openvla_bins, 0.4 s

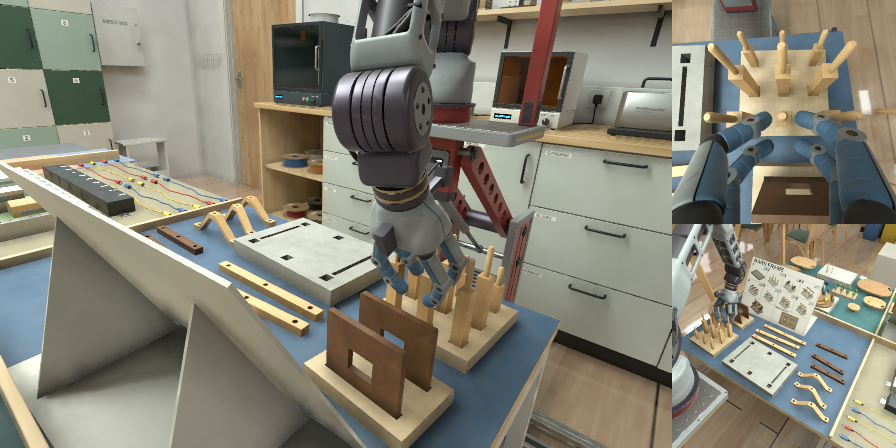R 116 78 525, 28 73 62, 72 27 -64, 25, tips 18 -20 146, 18 20 146, -18 20 146, -18 -20 146. Base. Camera 356, 3 -93 -36

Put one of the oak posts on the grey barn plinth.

128 133 129 128 128 128 49 128 128 128 128 128 128 128 128 128 128 128 128 128 128 128
